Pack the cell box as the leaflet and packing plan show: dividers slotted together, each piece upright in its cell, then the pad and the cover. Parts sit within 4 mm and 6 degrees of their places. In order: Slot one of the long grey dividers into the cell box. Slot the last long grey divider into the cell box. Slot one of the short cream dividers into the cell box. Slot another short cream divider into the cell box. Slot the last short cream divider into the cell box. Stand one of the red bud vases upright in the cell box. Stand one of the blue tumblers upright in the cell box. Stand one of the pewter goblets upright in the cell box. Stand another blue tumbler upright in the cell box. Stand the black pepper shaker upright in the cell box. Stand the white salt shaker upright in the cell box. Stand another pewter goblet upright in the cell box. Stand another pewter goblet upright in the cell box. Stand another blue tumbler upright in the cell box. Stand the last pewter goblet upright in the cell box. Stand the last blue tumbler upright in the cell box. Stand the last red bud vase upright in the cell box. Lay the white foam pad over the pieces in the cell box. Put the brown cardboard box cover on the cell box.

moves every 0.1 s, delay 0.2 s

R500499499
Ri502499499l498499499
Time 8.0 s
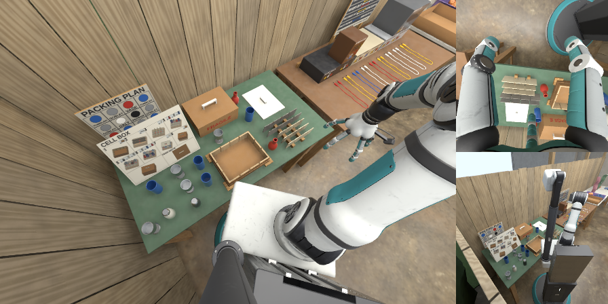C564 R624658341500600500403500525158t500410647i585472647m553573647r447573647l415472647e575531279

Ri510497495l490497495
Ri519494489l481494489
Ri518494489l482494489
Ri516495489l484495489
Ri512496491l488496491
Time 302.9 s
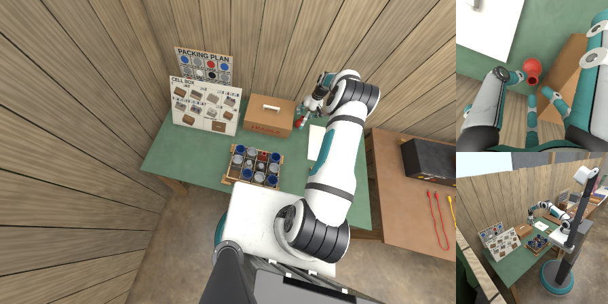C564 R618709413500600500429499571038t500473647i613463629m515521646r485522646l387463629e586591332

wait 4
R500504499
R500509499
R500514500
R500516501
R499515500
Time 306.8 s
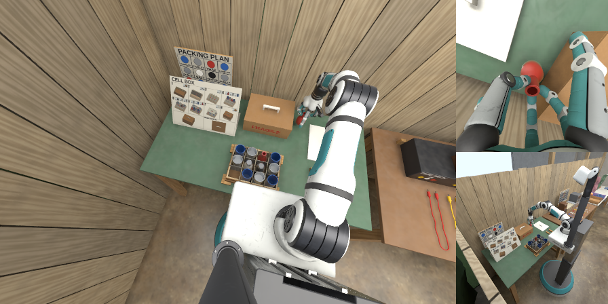C564 R618708413500600501429499571020t500483647i591471644m511516647r489514646l405469643e586591332

R483462485499503500500
R474476477499508500500
R466487471499512500500
R462495468500514500500
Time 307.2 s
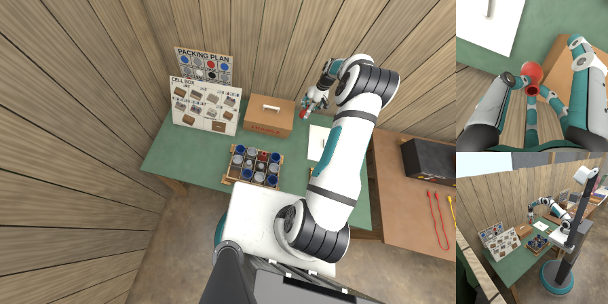C564 R614689410500600501431499572020t500483647i589471645m511515647r489514646l410470645e582575327

R461498468500514500500
R461499467499513501500
R461498467499513501500r508492494l501501501
R462498466500513500500
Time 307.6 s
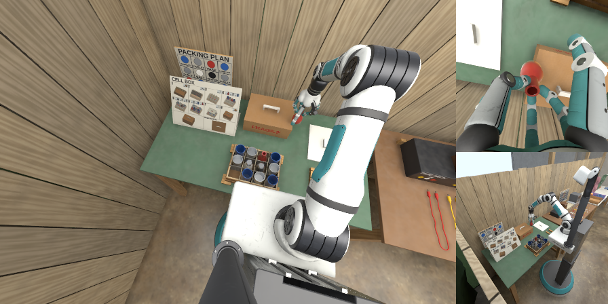C564 R599686398501600501446500584020t500483647i589471645m511515647r489514646l410470645e575560321

R462498466500513500500
R462500466500513501500
R462501465500513501500
R461501466499513501500
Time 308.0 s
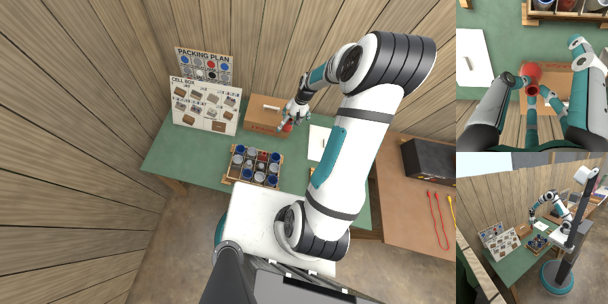C564 R582686384501600501464500593020t500483647i589471645m511515647r489514646l411471645e567550314

R461499469499512501500
R461499469500512500500
R462498467500513500500
R461498467500513501500
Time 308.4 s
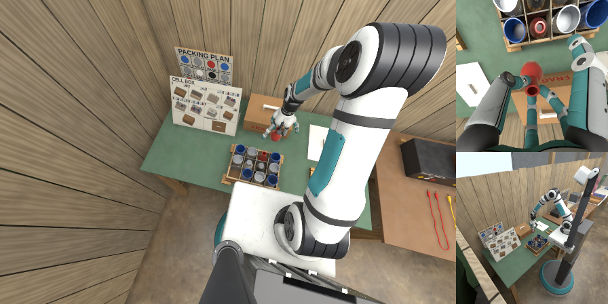C564 R565687370500600500482500598020t500483647i589471645m511515647r489514646l411471645e559543307

R460498468500513501500
R461500467499513501500
R462501465499513501500
R463499464500513500500
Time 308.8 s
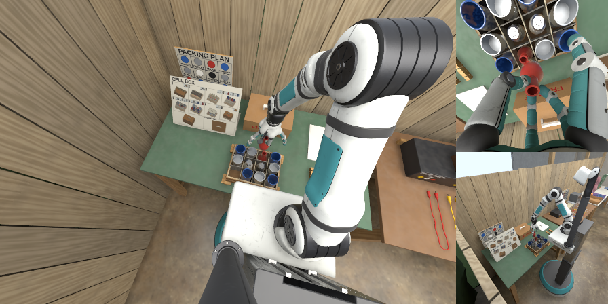C564 R548687356501600501502499600020t500483647i589471645m511515647r489514646l411471645e551538300

R462497464500513500500
R460497466500513501500
R459498468500513501500
R464502472499512501500
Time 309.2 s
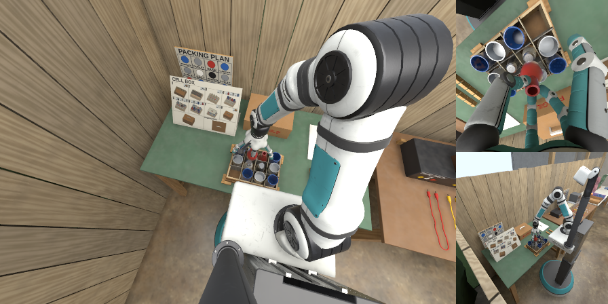C564 R531687342501600500521499598020t500483647i589471645m511515647r489514646l411471645e543535293

R472507476499510501500
R482516484500507501500
R491523491
R497521496m491489493r508493495
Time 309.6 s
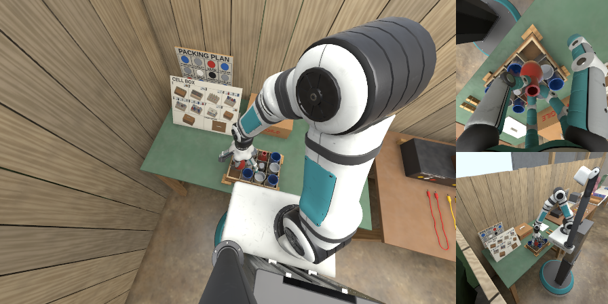C564 R515688330501600500538500592020t500483647i589471645m511515647r489514646l411471645e536534289

R500514498
R501506499
hold
R501499499
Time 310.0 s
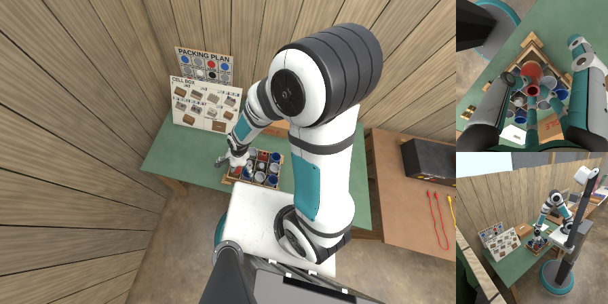C564 R513697327501600500541500591020t500483647i589471645m511515647r489515646l411471646e531539295

hold
hold
hold
hold
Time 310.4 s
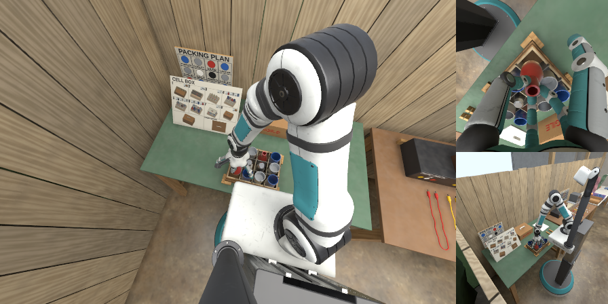C564 R513697327500600500540500591020t500484647i589471645m511515647r489515646l411471646e530539296

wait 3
R500499499
R499500499500501500500
R499501499500502500500
R500503499500502500500t500512494m490489492r509492494
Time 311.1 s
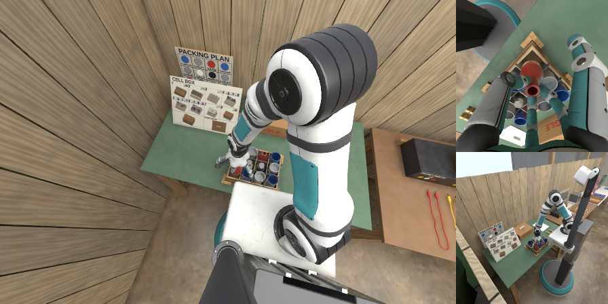C564 R513697327500600500540500591020t500484647i589471645m511515647r489515646l411471646e530539296

R500504499
R500505499
R500505499
R500504499
